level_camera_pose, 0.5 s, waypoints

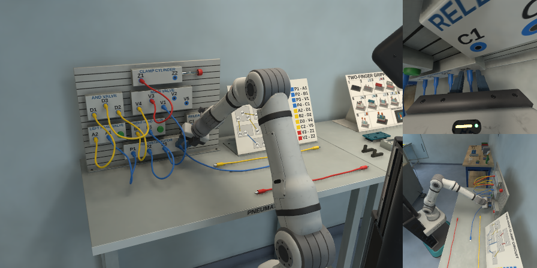R -80 535 1232, -55 69 47, 83 44 34, 27. Base. Camera 606, 0 37 93, 100 0 0
R480634558445569547583544534027 B500500500

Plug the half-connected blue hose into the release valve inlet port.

R521619543484584552592531478027
